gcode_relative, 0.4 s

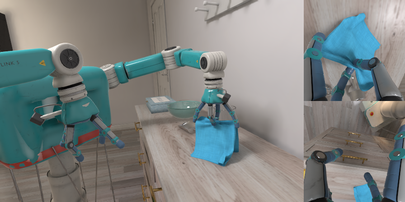R 384 -108 1018, 8 12 -99, -21 97 11, 64, tips 0 -39 123, 95 0 110, 0 39 123, -90 0 114. L 547 294 976, 0 1 -100, -2 -100 -1, 0, tips 0 7 120, 76 0 121, 0 -7 120, -75 0 121. Camera 788 -381 1215, -59 78 -20, 80 59 -9

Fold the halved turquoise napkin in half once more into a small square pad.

T1 G91 G1 X0.0 Y0.0 Z0.0 A0.0 B0.0 C0.0 S65.1
T2 G91 G1 X0.2 Y38.1 Z27.8
